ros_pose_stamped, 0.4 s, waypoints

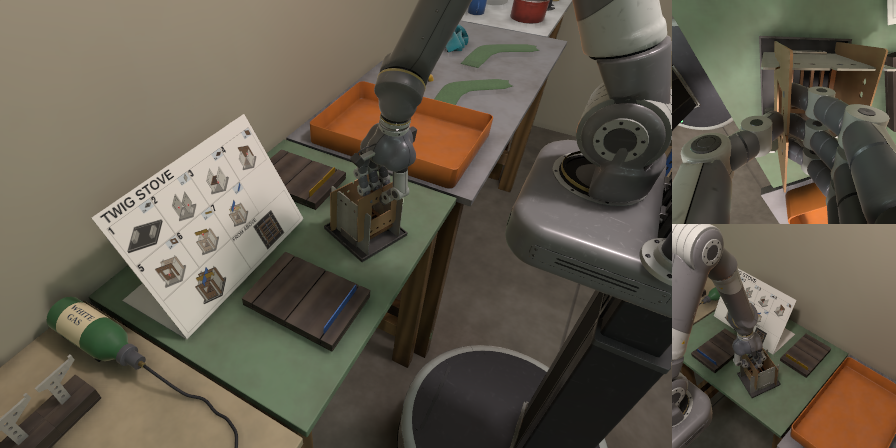R 445 18 156, 9 -3 -100, 92 -38 10, 0, tips 0 -11 175, 30 8 178, 0 9 178, -30 9 177. Base. Camera 118 760 810, 38 -63 -68, -86 -51 -1
pose: {position: {x: 0.4448, y: 0.0178, z: 0.1563}, orientation: {x: 0.830, y: 0.556, z: 0.029, w: 0.038}}
gripper: {position: 0.0000}
thumb: {thumb_x: 0.0000, thumb_y: -0.0106, thumb_z: 0.1752}
index: {index_x: 0.0303, index_y: 0.0078, index_z: 0.1784}
middle: {middle_x: 0.0000, middle_y: 0.0086, middle_z: 0.1779}
ring: {ring_x: -0.0303, ring_y: 0.0094, ring_z: 0.1771}
base: {forward: 0.0000, left: 0.0000, turn_left: 0.000}

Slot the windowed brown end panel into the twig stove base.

pose: {position: {x: 0.4437, y: 0.0184, z: 0.1208}, orientation: {x: 0.829, y: 0.556, z: 0.033, w: 0.043}}
thumb: {thumb_x: 0.0000, thumb_y: 0.0099, thumb_z: 0.1640}
index: {index_x: 0.0303, index_y: -0.0055, index_z: 0.1726}
middle: {middle_x: 0.0000, middle_y: -0.0043, middle_z: 0.1722}
ring: {ring_x: -0.0303, ring_y: -0.0018, ring_z: 0.1723}
base: {forward: 0.0004, left: 0.0000, turn_left: 0.000}
